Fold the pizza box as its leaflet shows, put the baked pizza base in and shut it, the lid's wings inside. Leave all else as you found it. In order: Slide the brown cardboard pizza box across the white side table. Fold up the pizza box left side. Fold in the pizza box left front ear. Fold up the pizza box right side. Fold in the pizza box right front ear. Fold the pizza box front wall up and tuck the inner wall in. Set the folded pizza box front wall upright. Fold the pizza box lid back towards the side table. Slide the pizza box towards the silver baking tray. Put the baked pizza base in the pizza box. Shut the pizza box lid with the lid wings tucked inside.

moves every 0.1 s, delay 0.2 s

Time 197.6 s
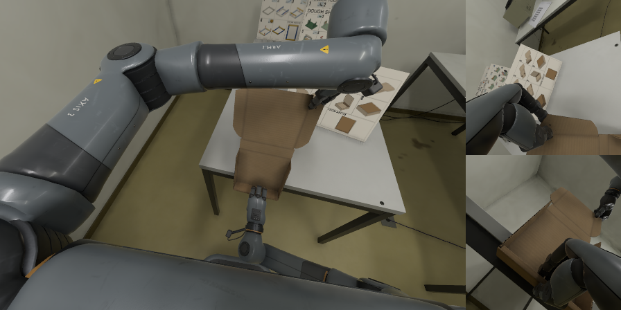C555 R519667329521550584505414550004t517533624i524554625m506554624r487552620e572616242 L551574351474595517415486449000t518463623i524447625m506456568r487460560e456540326

L495500498498534493500
Ri499485493m500498500 L494500499498535493500
L494500500499535494500m500499498r500499499
L494501501500535493500
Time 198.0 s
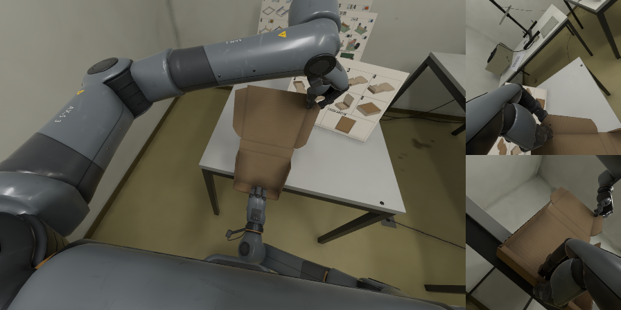C555 R519667329521550584505414550004t517533624i524554625m506554624r487552620e572616242 L550574350495597523400495497000t518463623i524447625m506456565r487459558e444546327

L494501501501534493500
L494501502501534494500
L495502502502535495500t499474488r500499499
L496502503502533495500
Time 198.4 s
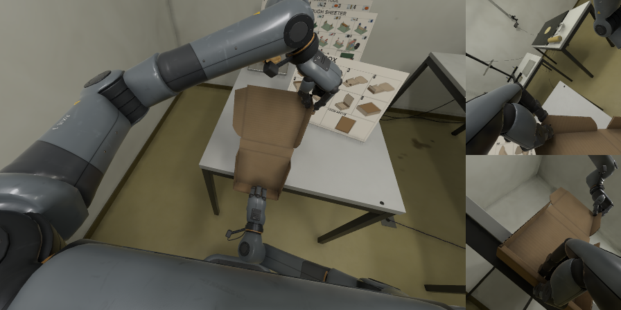C555 R519667329521550584505414550004t517533624i524554625m506554624r487552620e573616242 L548573350516596522411505546000t520462623i524447625m506455563r487458557e440552326

R501501504 L497502502501521497500
Lt497475489
L500502501500502501500
hold
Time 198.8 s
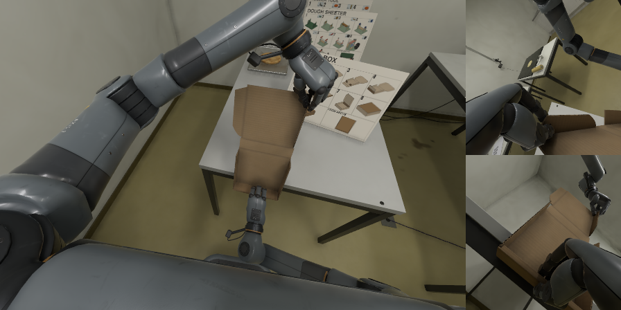C555 R519667329521550584505414550004t517533624i524554625m506554624r487552620e572616242 L547573350530594515434509575000t521461623i524447625m506455563r486457556e444554326

Lt496476489
hold
Lt497482493i498522489
Lt498494498i499508497
Lt500501500i500499500
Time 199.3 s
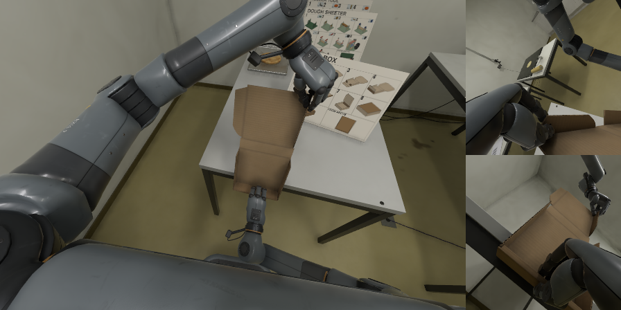C555 R519667329521550584505414550004t517533624i524554625m506554624r487552620e572616242 L547573350529595515434509575000t521461623i524447625m506455563r486457556e444554326

Lt500501500i500499500
Lt499502500i500499499
Lt499503500i500500499
Lt498507500i501495499m500500502r500501502
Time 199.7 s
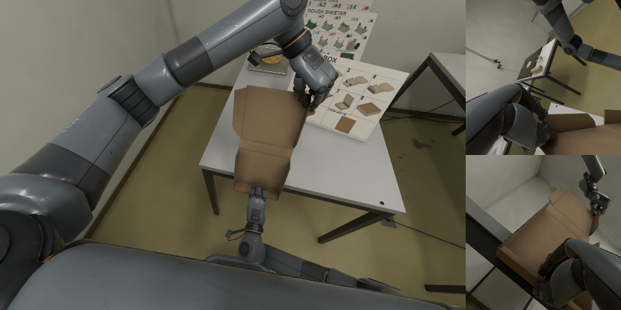C555 R519667329521550584505414550004t517533624i524554624m506554624r487552620e572616242 L547573350529595515435508575000t523463623i524443626m506455563r486457556e444554326

Lt495514501i501489499m500500506r500501505
Lt494522500i502482498m500501508r500501506
Lt493525499i502480498m500501508r500501505
Rt505530486i499486494r500498499 L500500501t496515499i501487499r500501505
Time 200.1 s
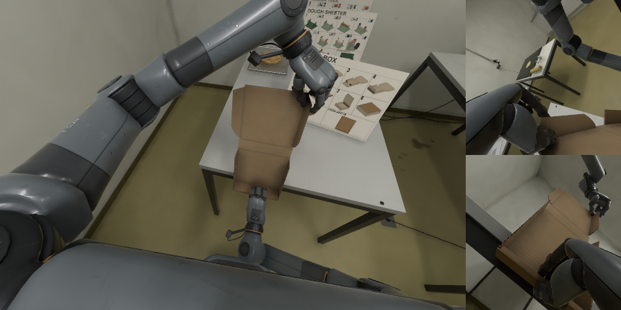C555 R519667329522550584505414550004t517533624i524554624m506554624r487553621e572616242 L547574350529595515435508576009t520471623i525435625m506455567r487458559e444554326

Lt499503500i500498501m500500504r500501504
Lt501497501r500501504
Lt501496501i499504501
hold
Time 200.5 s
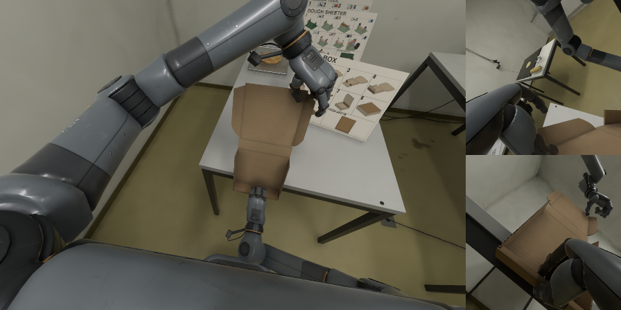C555 R519667329522550584505414550004t517533623i524554624m506554624r487553620e572616242 L547574350529595515435508576033t516488623i526421624m506456574r487459565e444554326

hold
Li500501500
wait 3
L500497501
L499480501
L497463502500501500500e502478502
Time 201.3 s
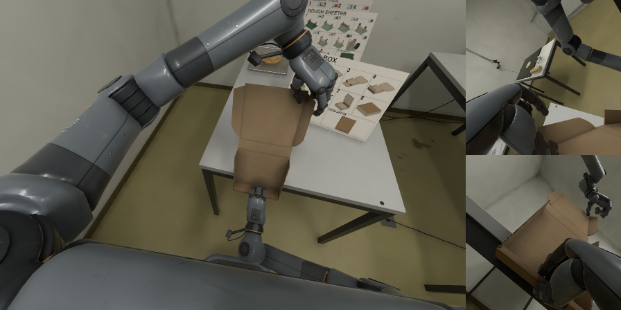C555 R519667329522550584505414550004t517533623i524554624m506554624r487553620e572616242 L547574350529595515435508576028t517485624i526424625m506456575r487460567e444554326

L485464507499504500500
L471475513498507500500
L461488518497509499500t500498500
L456496521497511499500
